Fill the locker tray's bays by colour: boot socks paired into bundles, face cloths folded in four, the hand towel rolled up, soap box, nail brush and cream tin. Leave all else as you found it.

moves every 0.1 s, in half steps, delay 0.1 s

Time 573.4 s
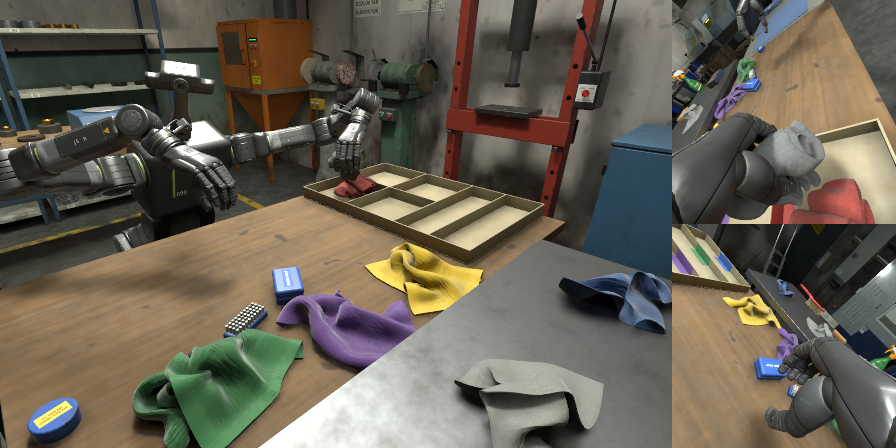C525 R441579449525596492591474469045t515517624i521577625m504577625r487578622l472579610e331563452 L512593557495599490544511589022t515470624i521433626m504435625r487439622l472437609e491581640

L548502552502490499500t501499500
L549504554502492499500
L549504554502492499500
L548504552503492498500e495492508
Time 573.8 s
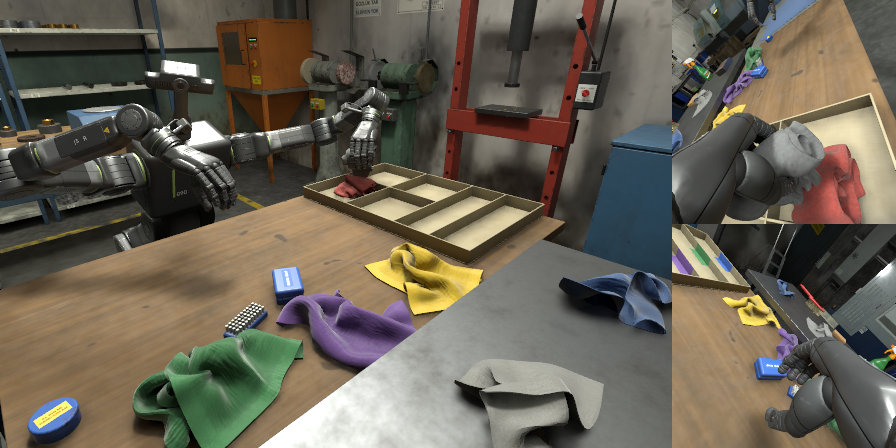C525 R441579449525596492591474469045t515517624i521577625m504577625r487578622l472579610e331563452 L521594566496599490538511592022t515471624i521433626m504435625r487439622l472437609e490582644

L549504554503492498500e496490505
L549502554502492499500e501496497
L548504552502492499500
L548502552502492499500
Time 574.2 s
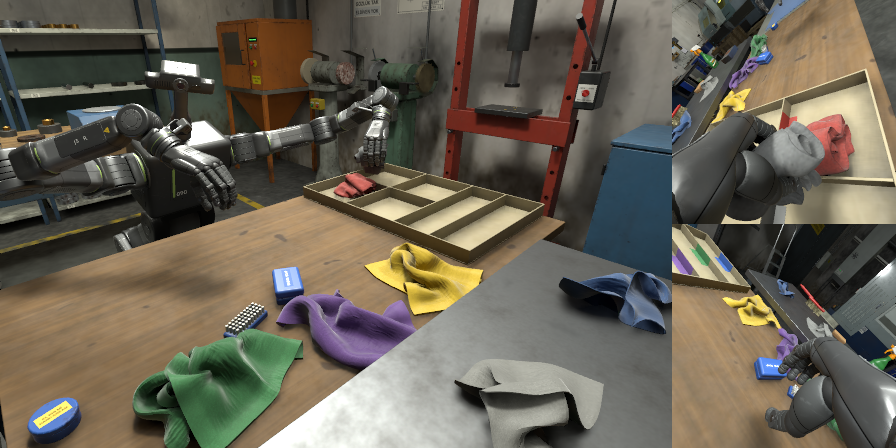C525 R441579449525596492591474469045t515517624i521577625m504577625r487578622l472579610e331563452 L533596579497600491533509594022t515471625i521433626m504435625r487439622l472437609e489581645

L545502552502492499500
L541504548502492499500
L534508542503492498500
L526516529503494498500
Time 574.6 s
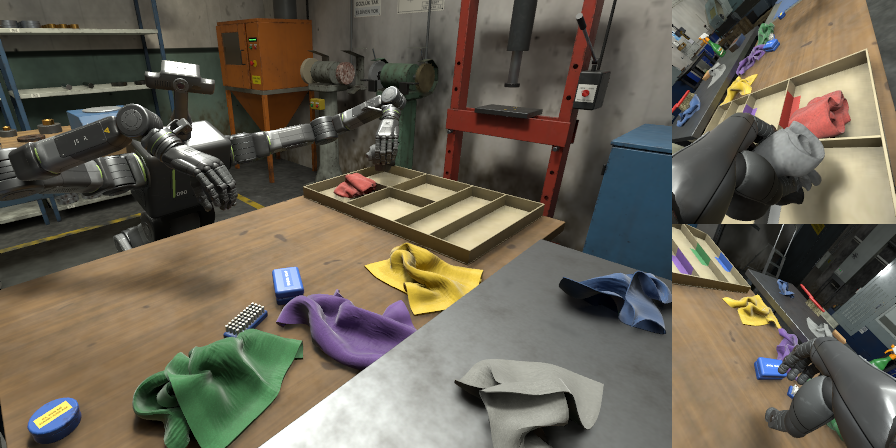C525 R441579449525597492591474469045t515517624i521577625m504577625r487578622l472579610e331563452 L544597590497600492527509596022t515471625i521433626m504435625r487439622l472437609e490581643

L518524520506498498500
L510532512506500498500
L504534507506500498500
L499522503
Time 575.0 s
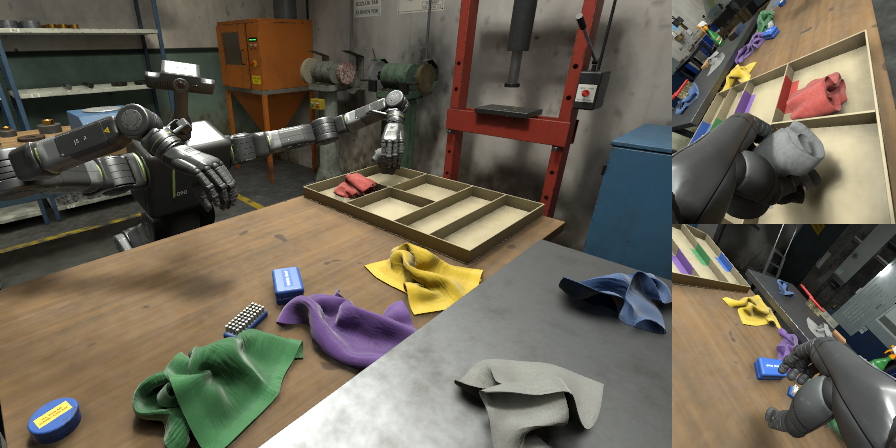C525 R441579449525597492591474469045t515517624i521577625m504577625r487578622l472579610e331563452 L548601595498600495525506597022t515471625i521433626m504435625r487439622l472437609e490581642

hold
hold
hold
hold
hold
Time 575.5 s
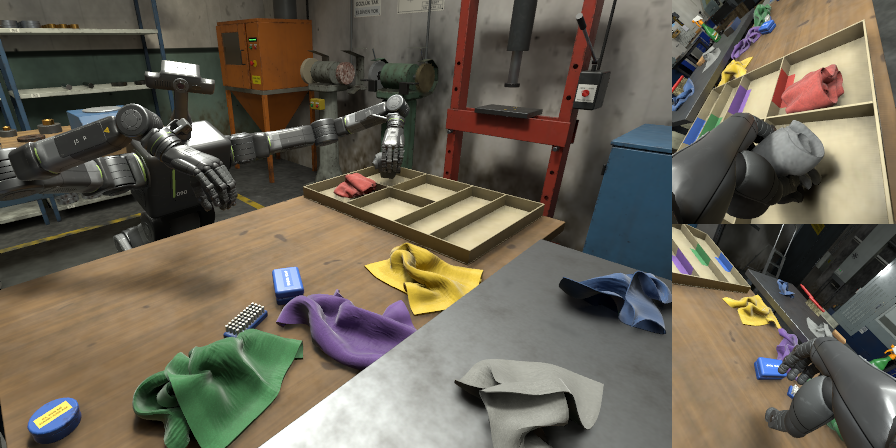C525 R441579449525597492591474469045t515517624i521577625m504577625r487578622l472579610e331563452 L549606595499600497525504597022t515471625i521433626m504435625r487439622l472437609e490582643

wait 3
L495510496
L494526494
L495536496
L495534496
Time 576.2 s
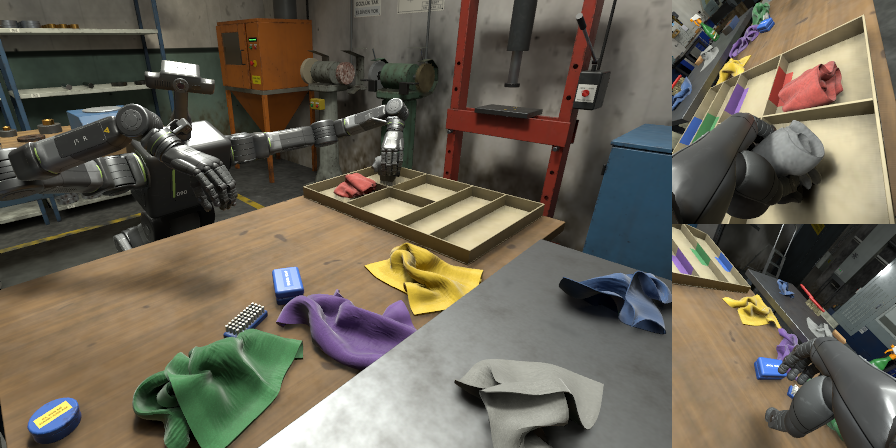C525 R441579449525597492591474469045t515517624i521577625m504577625r487578622l472579610e331563452 L548608595499600497525504597022t515471625i521433626m504435625r487439622l472437609e490584644

L496526498
L494518499
L496514501
L497512499e497500502
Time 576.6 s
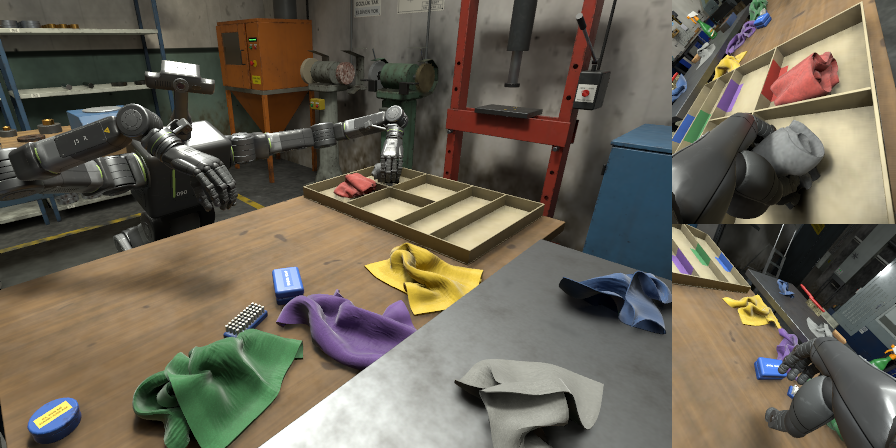C525 R441579449525597492591474469045t515517624i521577625m504577625r487578622l472579610e331563452 L548615594499600497525504597022t515471625i521433626m504435625r487439622l472437609e489586646

L498506501e498496501
hold
hold
Lt500499500
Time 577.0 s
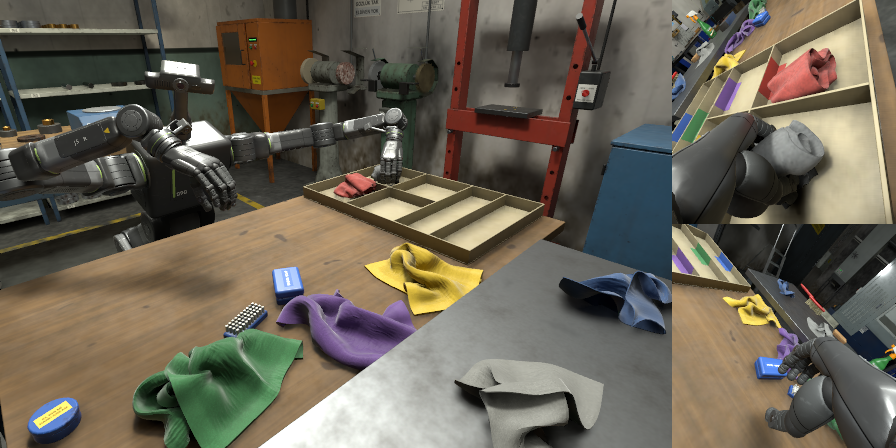C525 R441580449525597492591474469045t515517624i521577625m504577625r487578622l472579610e331563452 L548617594499600496525504597022t515470624i521433626m504435625r487439622l472437609e488586647

L497498499
hold
Lt500501500i501500500m500498500r500498500l500498500
L497498502t500502500r500496500l500495500
L498498504t500508500i500495500m500492500r500489499l500488500
L498498504t500503500i499500500m500498500r500495499l500494500
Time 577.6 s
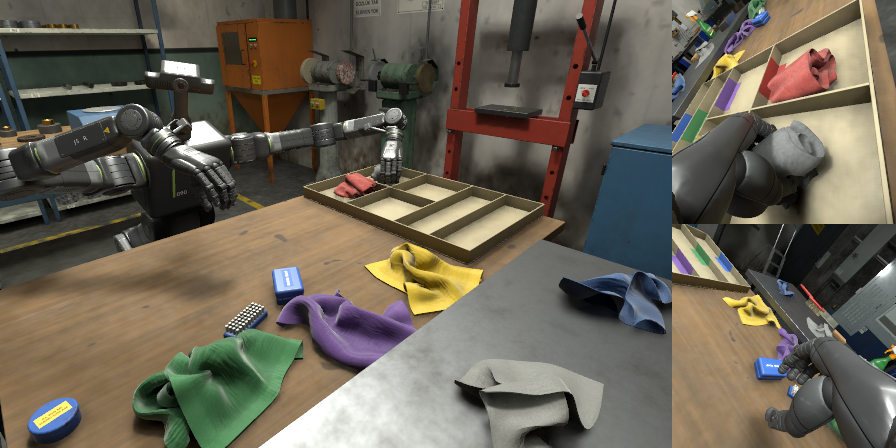C525 R441579449525597492591474469045t515517624i521577625m504577625r487578622l472579610e331563452 L548617594499600497525504597024t515472625i522432626m504433625r487436622l472434609e488586647

L498498504t500508500i499495500m500494500r500492500l500492500
L498498504t500504500i500499500m500499500r500498500l500498500
L498498504t500511500i500493500m500494500r500493500l500493500
L498496504t500506500i500499500m500499500r500499500l500499500
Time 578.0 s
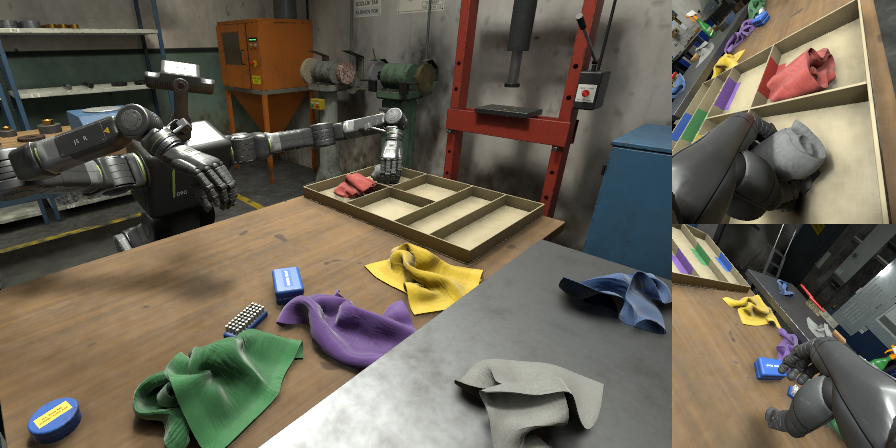C525 R441579449525597492591474469045t515517624i521577625m504577625r487578622l472579610e331563452 L548617595499600497525504597035t515478624i521428626m504428625r487428622l472426609e488586647

L498496504t500511499i500494499m500494500r500494500l500494500
L498498504t500506500i500499500m500498500r500498500l500498500
L498498504t501510499i500493500m500493500r500492500l501493500
L499494503t501514499i500489500m500489500r500489500l500490499
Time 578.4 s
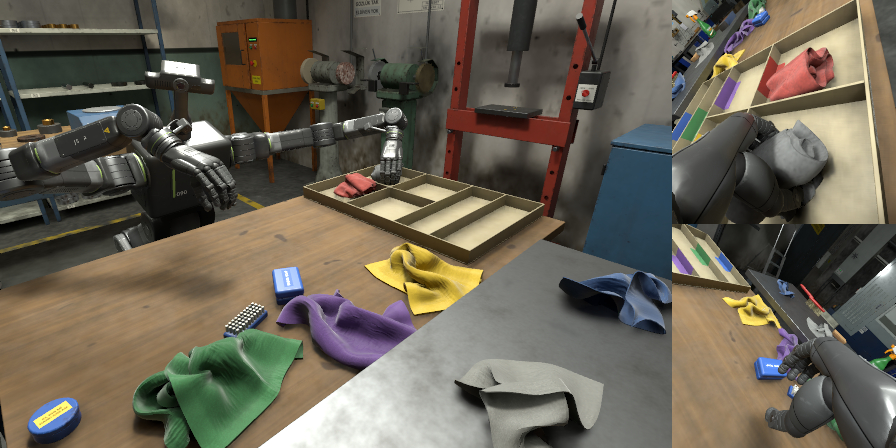C525 R441579449525597492591474469045t515517624i521577625m504577625r487578622l472579610e331563452 L548617596499600497525504597050t515488624i521423625m504423625r487423622l472420610e488586647

L499480503t501520498i500484500m500485500r500485500l501489499
L497464499t501524498i500483500m500483500r500485500l500488497
L496456498t500510500i500489500m500486500r500488500l500491497
L497456499t499500502i500493500r500491500l500492496
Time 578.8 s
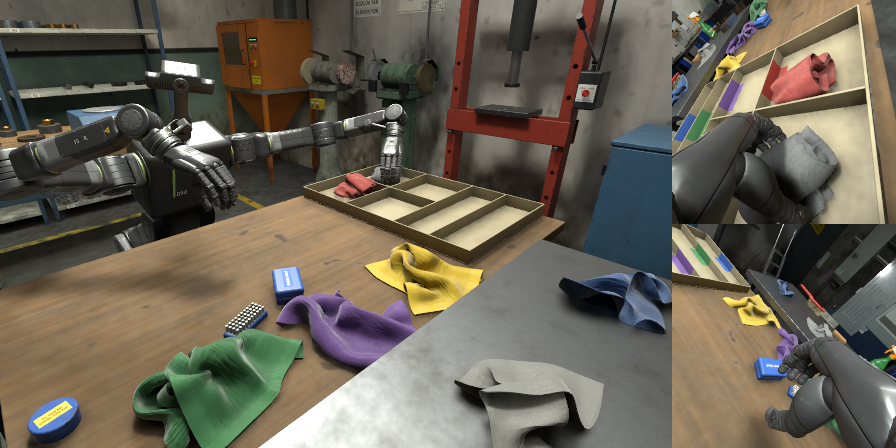C525 R441579449525597492591474469045t515517624i521577625m504577625r487578622l472579610e331563452 L548613596499600496525504597092t516512623i521404626m504405626r487406622l473406607e489585646

L498458501t499494502
L496456498t499495502i500499500m501500500r500499500l500498499
L495458492497498499500t500492502i500503501m500502500
L491458487493496500500t500498500i500501500m500502500l499499500
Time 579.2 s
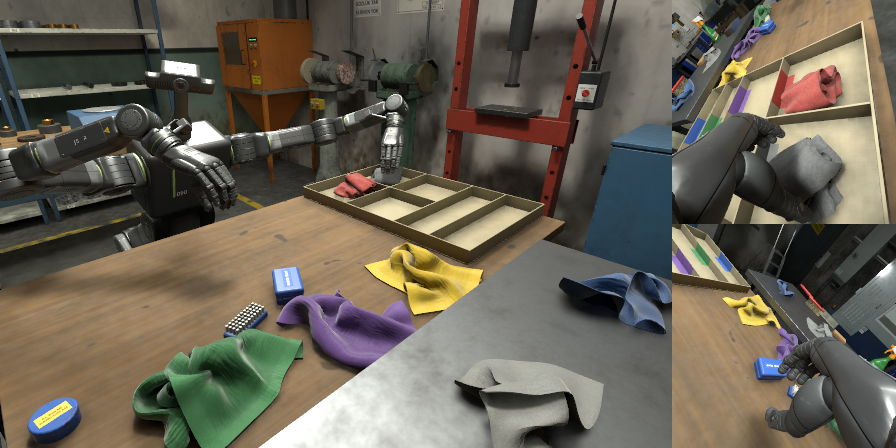C525 R441579449525597492591474469045t515517624i521577625m504577625r487578622l472579610e331563452 L548604596499600496525504597092t515507625i521400626m504400625r487400622l473403606e490582644

L492460481491494501500t500498501i500501500m500501500r500502500
L493460478494494502500t500490501i500505500m500503500r500504500l500501500
L492458477494494502500t500498499i500502499
L490458478493494500500t500496500i500501500m500502500r500503500l500502501
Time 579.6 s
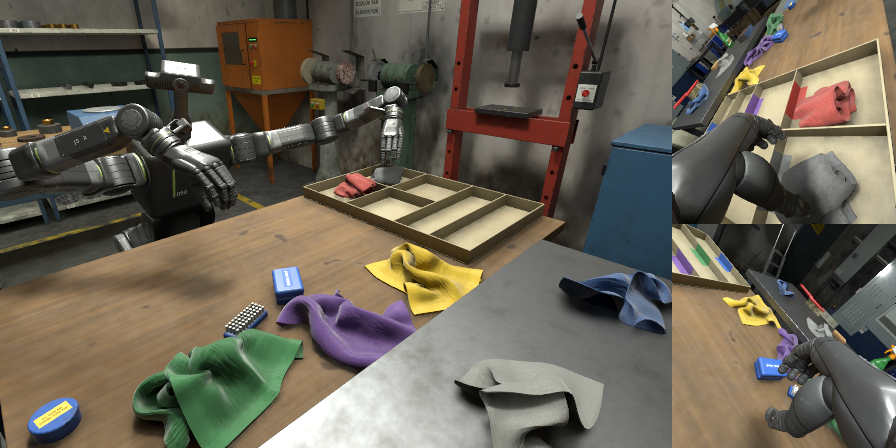C525 R441579449525597492591474469045t515517624i521577625m504577625r487578622l472579610e331563452 L547597593498600491521509597085t515502625i521403626m504402625r487402622l472402606e490580642

L490458478493494500500t500506499m500502500
L491460479493494500500t500501500i500501500m500501500
L493474485t500489501i500507501m500503500
Lt500501499i500499499m500501500
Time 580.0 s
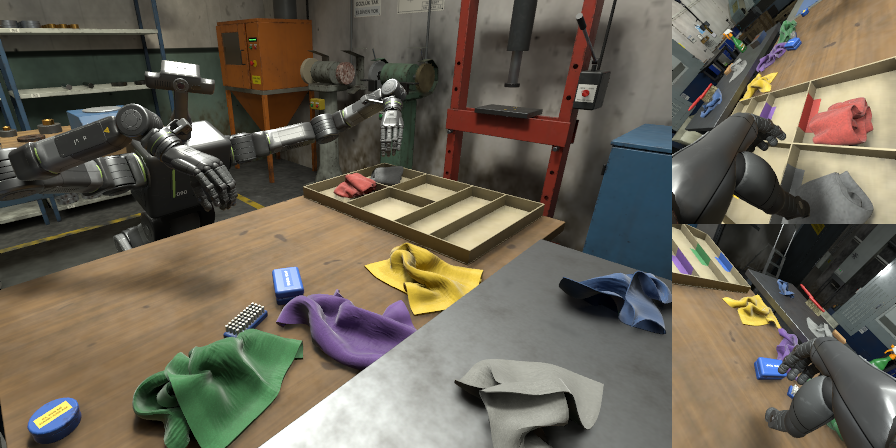C525 R441579449525597492591474469045t515517624i521577625m504577625r487578622l472579610e331563452 L546588587498599486516514598081t515501625i521405626m504404625r487404622l472404607e490579641

Lt500500499i500499500m500501500
Lt500494500i500504500m500504500
R496496501 L497496502t500502500i500500499m500500499
R495482503499500498500e508508495 L497482502m500499500e500490493
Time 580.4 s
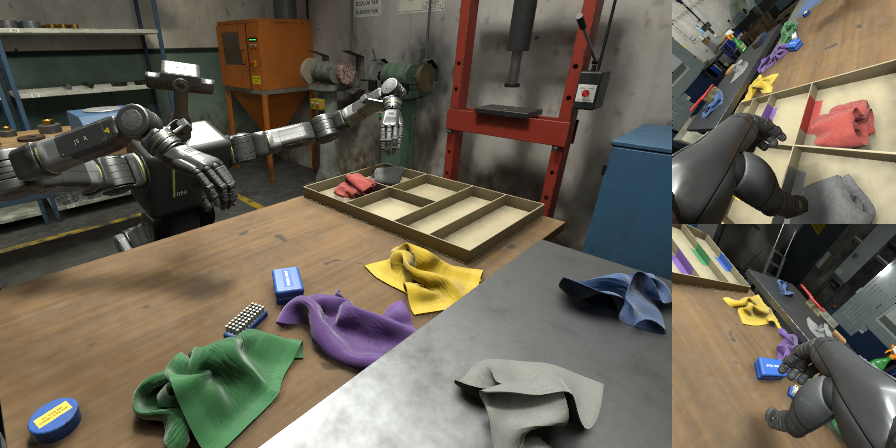C525 R441579449525597492591474469045t515517624i521577625m504577625r487578622l472579610e331563452 L546588587498599486516514598072t515495625i521408626m504408625r487404622l472404607e490578641

R493462504e516512495 L495462503499500498500t500506499i500497499e501480483
R492446505499500498500e519502500 L492444503e499470477
R493440504e522494505 L492440503e500460471
R497448502e523492506 L496446501500500500500e499460469
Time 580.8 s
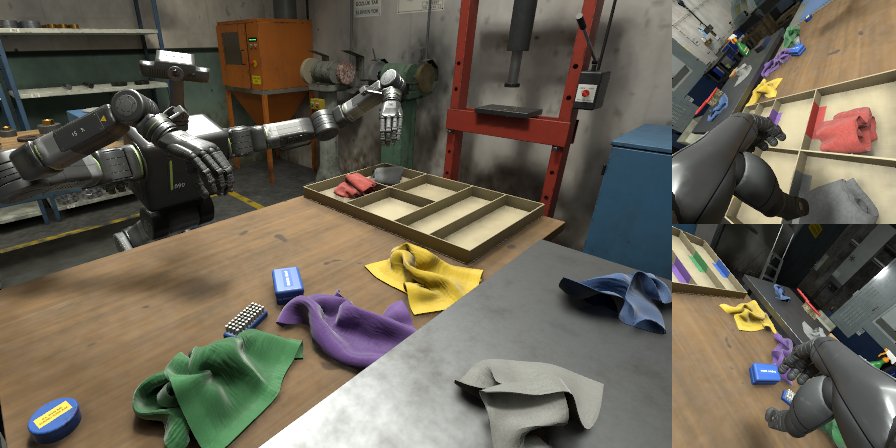C525 R440570450526596491591472469045t515517624i521577625m504577625r487578622l472579610e333564452 L545579588499599485516515597080t515500624i521406625m504405625r487404622l472404607e490575639

R501460497500500500500e519490507 L501458497e499460472
R501466497e513486508 L501464497e496462479
R497470499e511486510 L497468499e494464483
R497466499e512484511 L497464499e494460480
